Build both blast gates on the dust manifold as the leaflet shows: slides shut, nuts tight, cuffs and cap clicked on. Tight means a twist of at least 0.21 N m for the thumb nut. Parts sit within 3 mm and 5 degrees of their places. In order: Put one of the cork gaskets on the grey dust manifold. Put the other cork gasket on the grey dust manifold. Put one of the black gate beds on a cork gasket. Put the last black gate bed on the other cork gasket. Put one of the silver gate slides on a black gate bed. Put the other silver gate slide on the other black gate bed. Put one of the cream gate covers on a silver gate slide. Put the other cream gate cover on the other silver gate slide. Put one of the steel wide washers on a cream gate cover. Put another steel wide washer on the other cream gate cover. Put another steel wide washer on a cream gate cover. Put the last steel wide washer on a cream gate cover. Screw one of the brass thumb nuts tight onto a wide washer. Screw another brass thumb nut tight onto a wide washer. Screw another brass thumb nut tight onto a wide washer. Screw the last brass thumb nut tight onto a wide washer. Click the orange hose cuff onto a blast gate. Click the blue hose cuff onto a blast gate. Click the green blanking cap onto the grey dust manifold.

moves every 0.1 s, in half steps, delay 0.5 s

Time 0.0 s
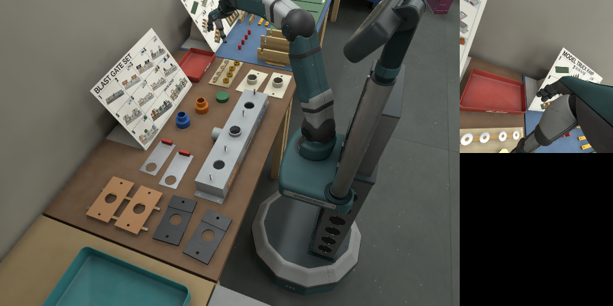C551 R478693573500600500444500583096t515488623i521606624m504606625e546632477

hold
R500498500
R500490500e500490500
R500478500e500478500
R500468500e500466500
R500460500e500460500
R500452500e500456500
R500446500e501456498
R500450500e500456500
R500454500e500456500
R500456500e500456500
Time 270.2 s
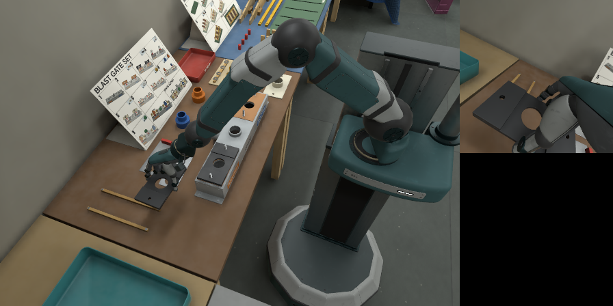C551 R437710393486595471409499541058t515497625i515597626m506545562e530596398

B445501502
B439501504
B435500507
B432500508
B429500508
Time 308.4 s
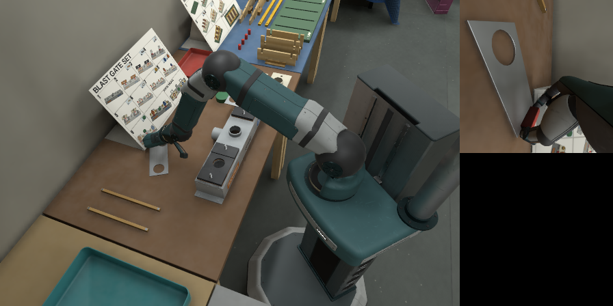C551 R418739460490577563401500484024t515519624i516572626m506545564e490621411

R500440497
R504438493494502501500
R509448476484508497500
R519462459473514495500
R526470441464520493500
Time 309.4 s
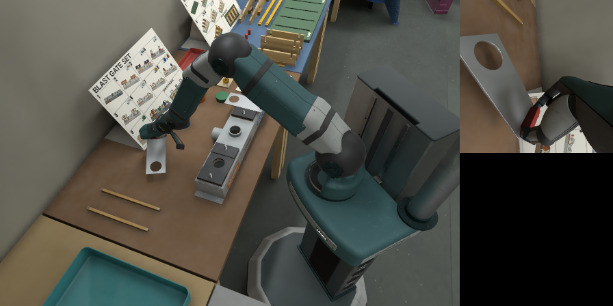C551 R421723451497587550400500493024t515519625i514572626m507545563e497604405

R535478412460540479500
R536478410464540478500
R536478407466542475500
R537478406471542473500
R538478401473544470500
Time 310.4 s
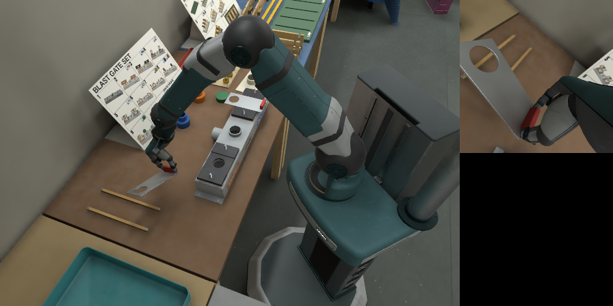C551 R442711403534590473423543546024t515519625i514572626m507545563e505587388

R545474389506538458500
R548474389515536457500
R549474388522534458500
R548474389529528459500t501527493
R545472389535524461500
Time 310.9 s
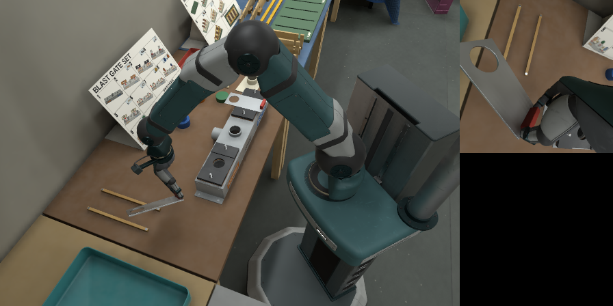C551 R453705374545573449463567564024t515519625i514572626m507545563e506585376

R543472390541520466500
R544474391546516473500
R542474394550512477500
R538476404548508483500
R531480419543504489500
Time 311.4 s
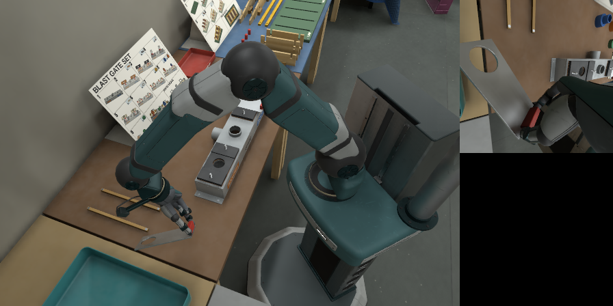C551 R466697343555566450508556583024t514519624i514572626m507545563e504587360

R525484435535502493500
R518488450528500495500
R509494474515500497500
hold
hold
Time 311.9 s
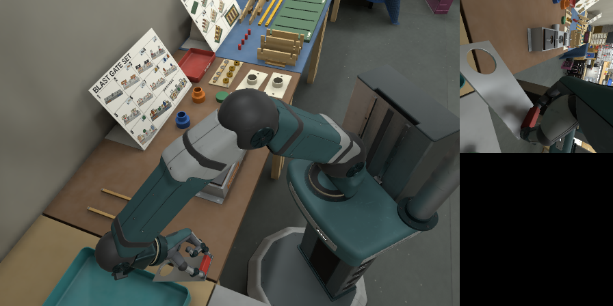C551 R477691317563573474524514596024t514519624i514572626m507545563e503595339

hold
R500500500
R501500498 B500500502
R501498498 B500500508
B500500519
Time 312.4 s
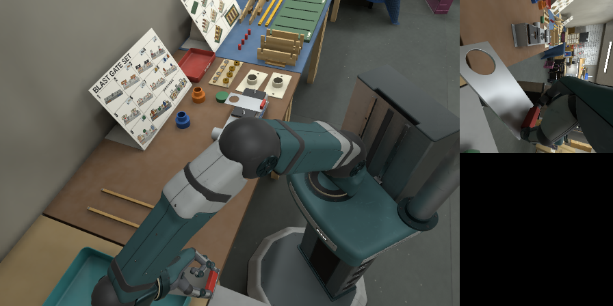C551 R479690311565574483524501597024t514519624i514572626m507545563e503599333

B500500530
R503500497 B500500540
B500500549
R501500498500500500500 B500500558
B500500565
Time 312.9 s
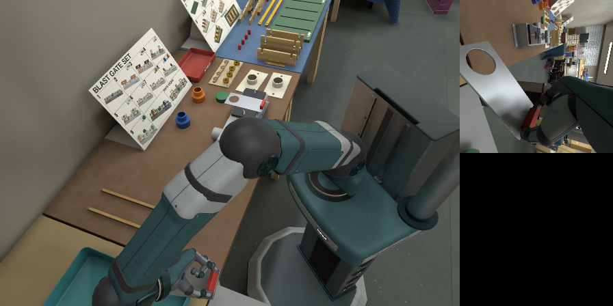C551 R481690308566574485522501598024t514519624i514572626m507545563e504599331

B500500570
B500500575
B500500580
R503498500 B500500583
B500500583
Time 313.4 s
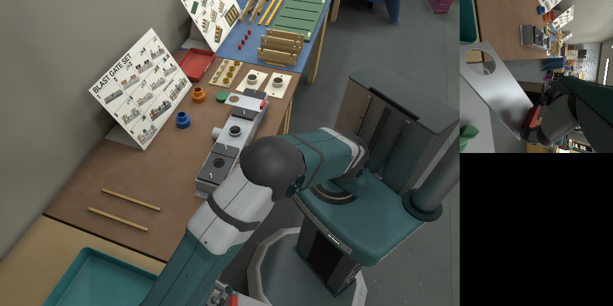C551 R496690292567574498503501600024t514519624i514572626m507545563e514599319

R500498500500500500500 B500500582
R500500500 B500500581
R500500500 B500500578
B500500574
B500500569
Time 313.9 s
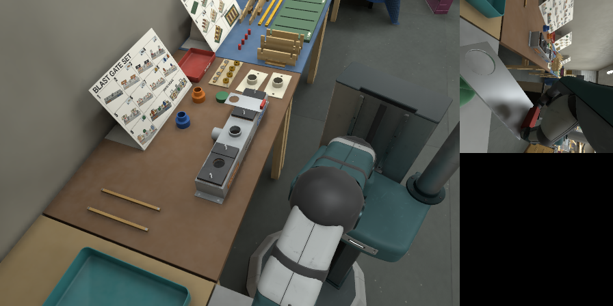C551 R523690274565574517474501596024t514519624i514572626m507545563e533599305

B500500561
B500500554
B500500545
R497500500 B500500536
B500500525
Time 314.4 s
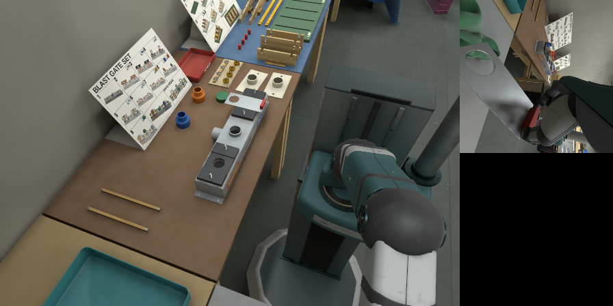C551 R553690264558574535448501585024t514519624i514572626m507545563e554599296

B500500515
R497498500 B499500506
B493500501
B484500499
B474500500
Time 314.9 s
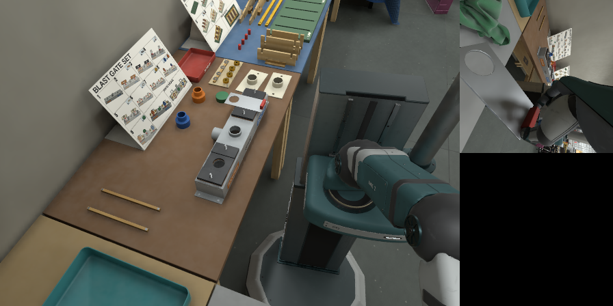C551 R571690263552574543435501576024t514519624i514572626m507545563e567599295

B464500501
B455500501
B447500501
B441500501
B436500502
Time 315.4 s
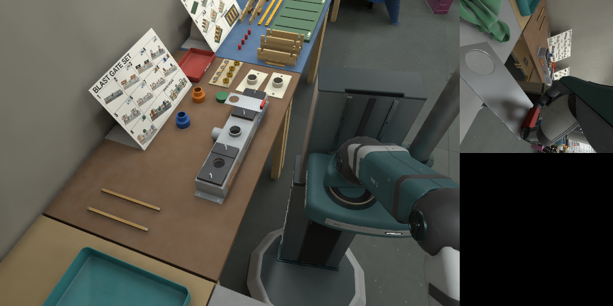C551 R573690269551574544435501576024t514519624i514572626m507545563e569599301

B432500502
B430500502
B429500502
B431500502
B434500502
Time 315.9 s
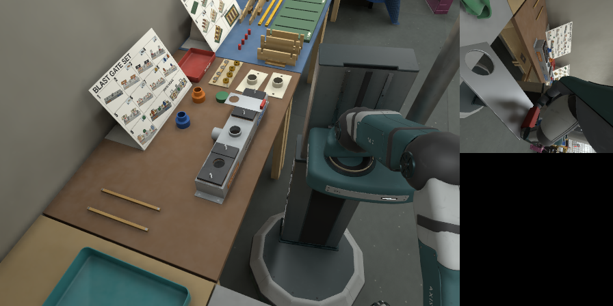C551 R579690296551574544434501575024t514519624i514572626m507545563e574599328

B438500502
B443500502
B450500501
B458500501
B468500501
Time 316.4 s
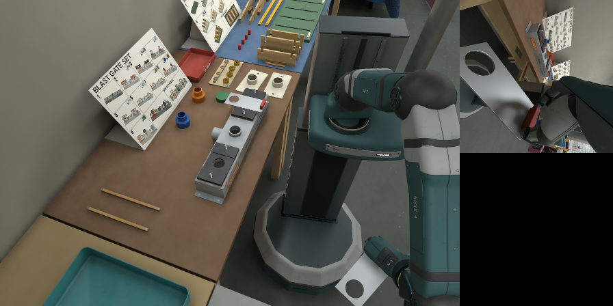C551 R586689333551574544434501575024t514519624i514572626m507545563e581599364

B478500501
B488500500
B496500497
B500500491
B500500482
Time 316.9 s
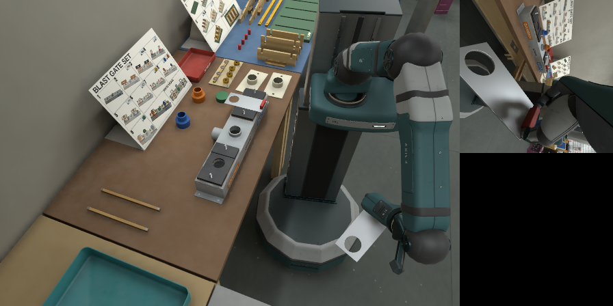C551 R591689357551574544434501575024t514519624i514572626m507545563e586599389

B500500472
R497498500 B500500462
R496500499500502500500 B501500454
B500500446
B500500439
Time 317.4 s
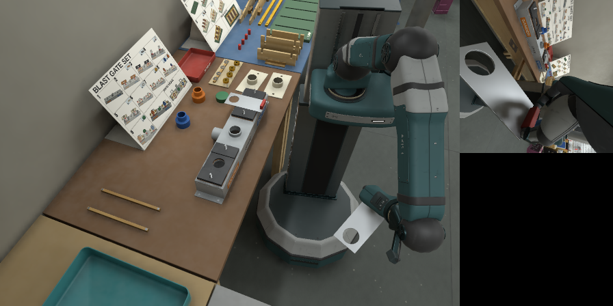C551 R590690360551574544435501576024t514519624i514572626m507545563e586599392

B500500433
B500500427
B500500422
B500500419
B500500417
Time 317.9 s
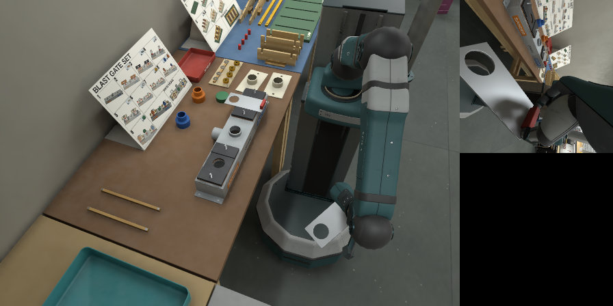C551 R568690362559574533450500587024t514519624i514572626m507545563e570599394

B500500417
B500500416
B500500418
B500500420
B500500424
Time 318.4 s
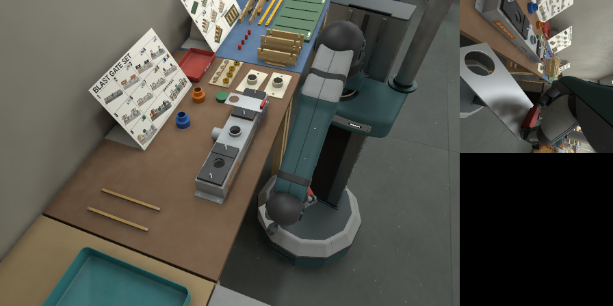C551 R541690371565574517474501596024t514519624i514572626m507545563e553599400

B500500428
B500500433
B500500440
B500500447
B500500456
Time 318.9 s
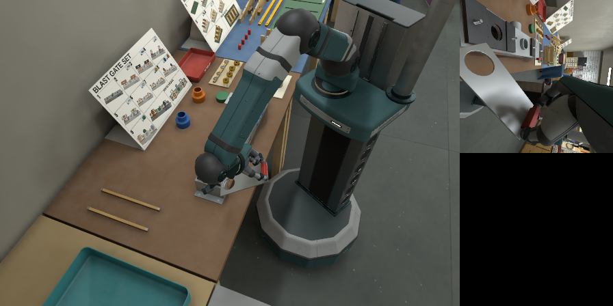C551 R513690390567574497503501600024t514519624i514572626m507545563e533599414

B500500464
B500500473
B500500483
R503500497 B500500493
hold
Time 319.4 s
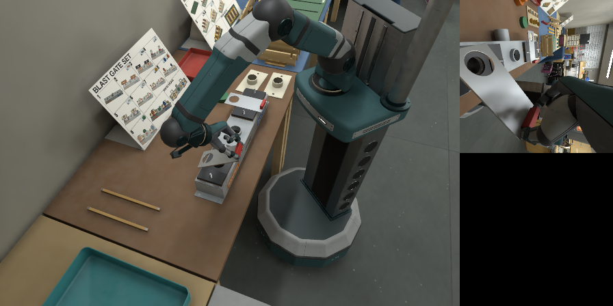C551 R495690410565574481527501596024t514519624i514572626m507545563e519599432

R503498497500500500500
hold
hold
R500500500
hold
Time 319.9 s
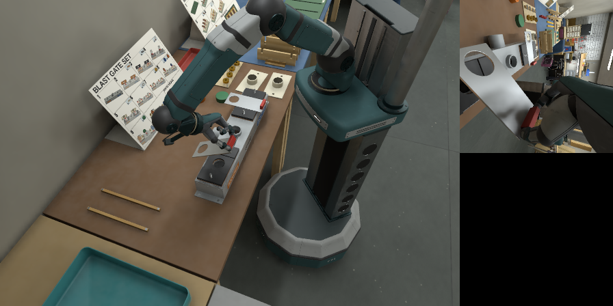C551 R492690416564574478532500595024t514519624i514572626m507545563e517599435

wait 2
R502514501500502503500
R503530503503504505500
R503546503504504508500
R503554503502504510500
R503548503502504507500
R503534503
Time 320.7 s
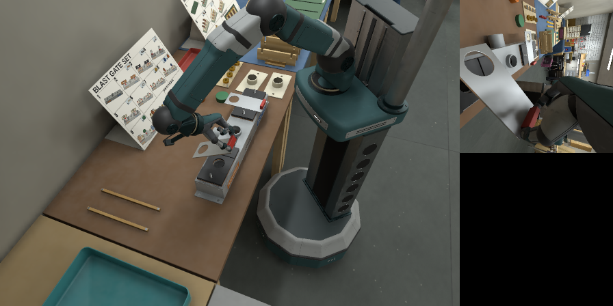C551 R492690415564574478532501595024t514519624i514572626m507545563e517599435

R502518501
R500504500
hold
hold
R502508501500500503500
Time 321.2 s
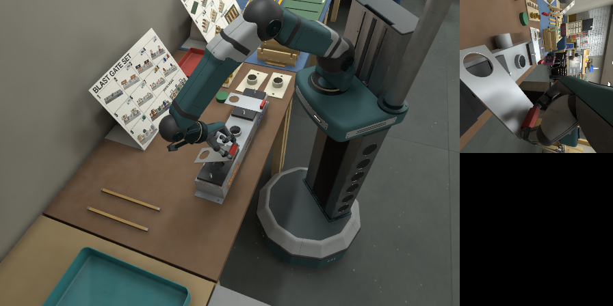C551 R493702416559578478535500593024t514519624i514572626m507545563e515603434

R502514501502502504500
R502512501
hold
hold
hold
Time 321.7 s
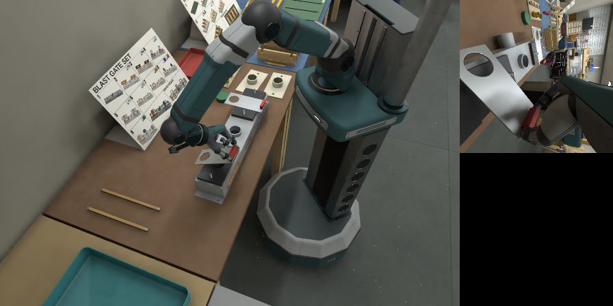C551 R493704416558578478536500593024t514519624i514572626m507545563e514603434

R500506500
R500512500
R500518500
R500522500
R500528500
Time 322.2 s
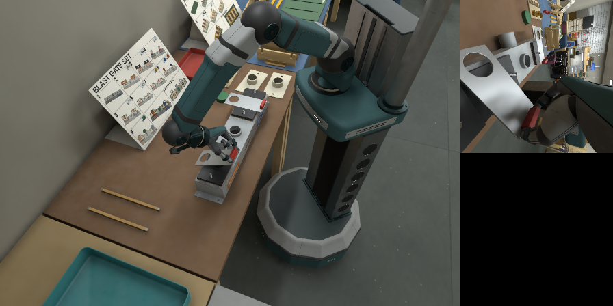C551 R493706417557579478537500593024t514519624i514572626m507545563e514604434

R500532500
R500534500
R500534500
R502532501
R502526501
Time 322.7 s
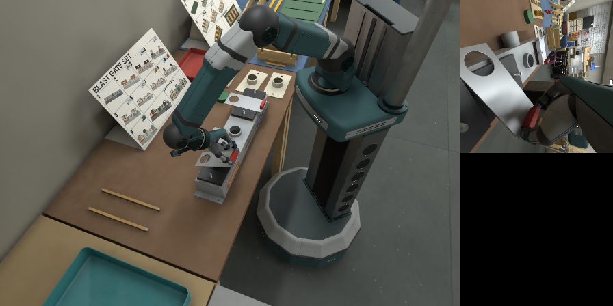C551 R493710417557579478537500593024t514519624i514572626m507545563e512607433

R500516500
hold
hold
hold
R499500502498500499500
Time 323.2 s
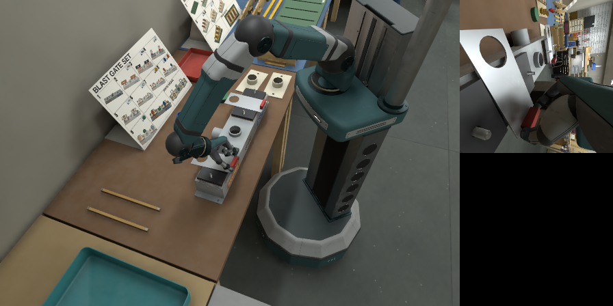C551 R493719416557579478537500593024t514519624i514572626m507545563e510612431

Rt501520496i504479495
Rt500507499i501493499
Rt500499500i500501500
Rt500497500i499503500
Rt500495500i500505500
Rt500489499i500512499m500499505
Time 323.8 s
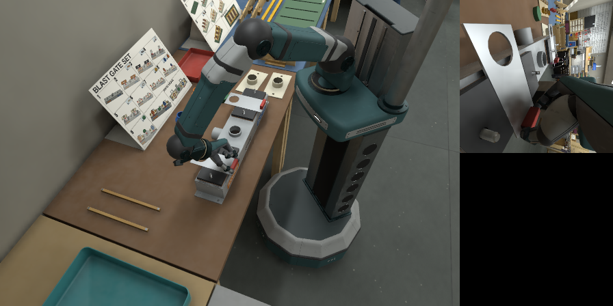C551 R493720416557579478536500593024t514519624i514572626m507545563e509613431

Rt501493500i501509500m500498507
Rt501497500i501505500m500498507
Rt501501500m500500506
Ri500499500m500501505
R500498500500500500500
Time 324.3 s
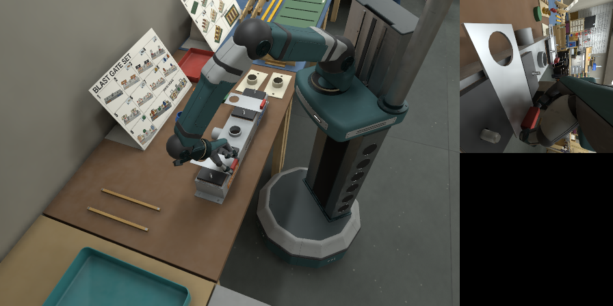C551 R493720416557579478536500593031t514514625i514577626m507545563e509613431

hold
R500494500
R502478501
R501458506496500502500
R498434527485498503500
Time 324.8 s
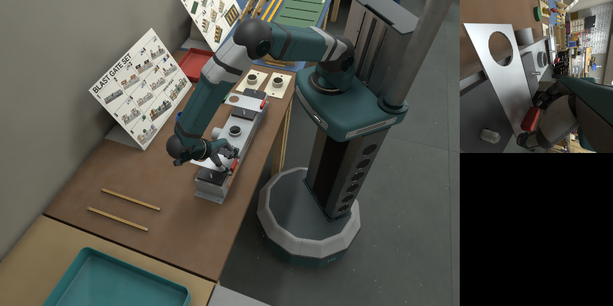C551 R493720417557579477536500593039t515510624i515584626m507543573e509612431

R495422550472496505500i500501500
R494438576460492508500
R494464591452488514500t500499500
R493486599451484521500
R493496599455482525500i500501500
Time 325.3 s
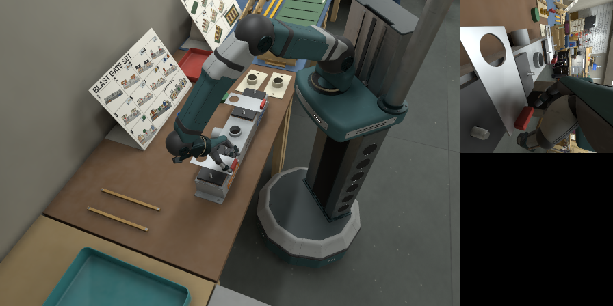C551 R493714417556579476536503593039t515510624i515584626m506544574e512605435

R492500600459480531500t500499500
R492500600465476536500t500499500
R494500601471472538500
R494498601478470542500t500499500i500501500
R490498599485468543500
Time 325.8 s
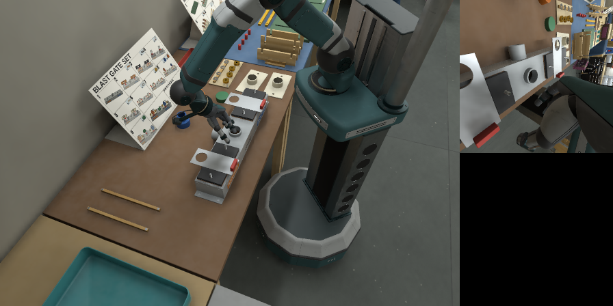C551 R491703439550571451524543587040t515509624i515584626m507544574e522586457

R490498596494464542500t500499500i500501500
R490498596501462543500t500499500
R489498595508460540500t500499500i500501500
R489498595513460537500t500499500
R490498596520460535500t500499500i500501500
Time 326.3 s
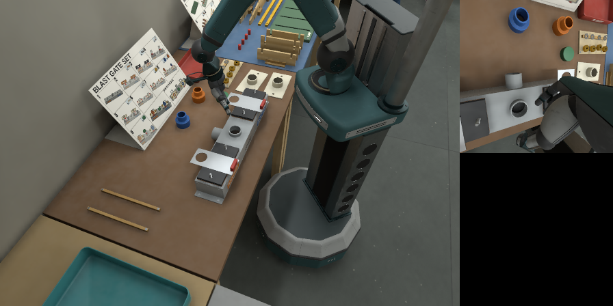C551 R489702468539572442485567573041t515508624i515585626m507544574e535577474

R492496594526458532500t500499500
R493498593529458527500t500499500i500501500
R493500590533460523500
R494500589537462521500t500499500i500501500
R495504587540462518500
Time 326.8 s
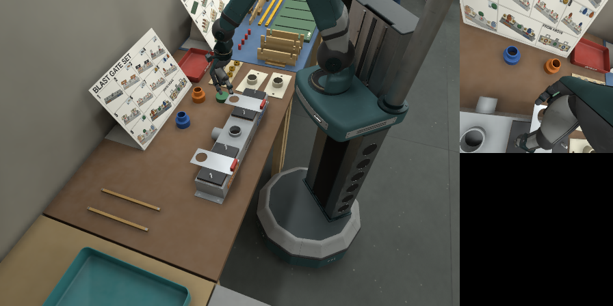C551 R486702494529586459440550562043t515507624i515587626m507544574e543574481

R496512583543464515500t500499500
R496530577541468511500
R493546567538474508500
R496554546527482505500
R498554522
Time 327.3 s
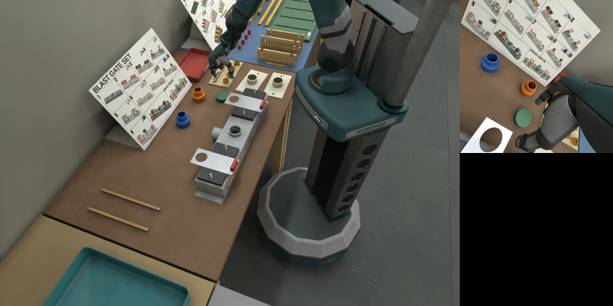C551 R484702519517598496412518544045t515506624i515588626m507544574e546574486

R501534506504498501500
hold
hold
R498500499
hold
